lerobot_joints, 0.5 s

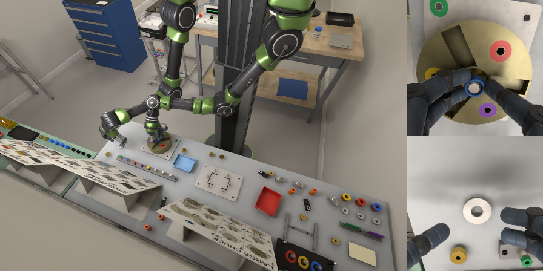R joints 18 13 88 -35 -81 -119, 537 -437 892, 0 0 -100, -18 98 0, 50, tips 0 -34 131, 12 33 132, -12 33 132. L joints -60 24 77 -38 -87 -112, 414 -229 920, 0 0 -100, 98 18 0, 14, tips 0 18 146, 12 -13 146, -12 -14 147. Torso joints 700. Base. Camera 798 337 1808, -48 -32 -81, -50 86 -4
{"right_j1.pos": 18.1, "right_j2.pos": 13.2, "right_j3.pos": 88.2, "right_j4.pos": -35.1, "right_j5.pos": -81.3, "right_j6.pos": -119.1, "right_grip.pos": 39, "right_thumb_x.pos": 0.0, "right_thumb_y.pos": -34.0, "right_thumb_z.pos": 131.0, "right_index_x.pos": 11.5, "right_index_y.pos": 32.7, "right_index_z.pos": 132.3, "right_middle_x.pos": -11.5, "right_middle_y.pos": 32.9, "right_middle_z.pos": 132.0, "left_j1.pos": -60.4, "left_j2.pos": 24.1, "left_j3.pos": 76.9, "left_j4.pos": -37.5, "left_j5.pos": -86.6, "left_j6.pos": -111.9, "left_grip.pos": 11, "left_thumb_x.pos": 0.0, "left_thumb_y.pos": 17.7, "left_thumb_z.pos": 145.8, "left_index_x.pos": 11.5, "left_index_y.pos": -13.0, "left_index_z.pos": 146.3, "left_middle_x.pos": -11.5, "left_middle_y.pos": -14.5, "left_middle_z.pos": 147.0, "t1.pos": 700.4, "forward.pos": 0.0, "left.pos": 0.0, "turn_left.pos": 0.0}

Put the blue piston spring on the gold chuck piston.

{"right_j1.pos": 18.1, "right_j2.pos": 13.2, "right_j3.pos": 88.2, "right_j4.pos": -35.1, "right_j5.pos": -81.3, "right_j6.pos": -119.1, "right_grip.pos": 39, "right_thumb_x.pos": 0.0, "right_thumb_y.pos": -34.2, "right_thumb_z.pos": 131.1, "right_index_x.pos": 11.5, "right_index_y.pos": 33.1, "right_index_z.pos": 132.3, "right_middle_x.pos": -11.5, "right_middle_y.pos": 33.4, "right_middle_z.pos": 132.3, "left_j1.pos": -60.4, "left_j2.pos": 24.1, "left_j3.pos": 76.9, "left_j4.pos": -37.5, "left_j5.pos": -86.5, "left_j6.pos": -111.9, "left_grip.pos": 17, "left_thumb_x.pos": 0.0, "left_thumb_y.pos": 22.2, "left_thumb_z.pos": 145.7, "left_index_x.pos": 11.5, "left_index_y.pos": -17.1, "left_index_z.pos": 146.3, "left_middle_x.pos": -11.5, "left_middle_y.pos": -19.0, "left_middle_z.pos": 147.2, "t1.pos": 700.4, "forward.pos": 0.1, "left.pos": -0.1, "turn_left.pos": 0.0}
